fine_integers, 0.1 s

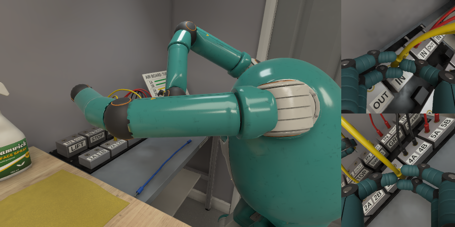R 468 -45 977, 66 -50 -56, -75 -54 -39, 0, tips 0 -9 130, 12 12 131, -12 5 130. L 682 -61 963, 24 -77 -59, -87 -44 22, 0, tips 0 10 130, 12 -10 131, -12 0 126. Base. Camera 178 650 1262, 24 -91 -33, -96 -26 3
46846,-4505,97654,22814,-14576,14312,40,0,-930,12957,1152,1180,13148,-1151,460,12995,68217,-6142,96274,20664,-11141,8544,0,0,1015,12986,1152,-1038,13135,-1152,7,12622,0,0,0

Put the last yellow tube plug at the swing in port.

46851,-4504,97653,22814,-14575,14317,0,0,81,12245,1151,-711,11644,-1151,1053,13400,68345,-6266,95644,20055,-10605,8744,0,0,-76,12289,1152,665,11838,-1152,71,12612,-9,-7,-4
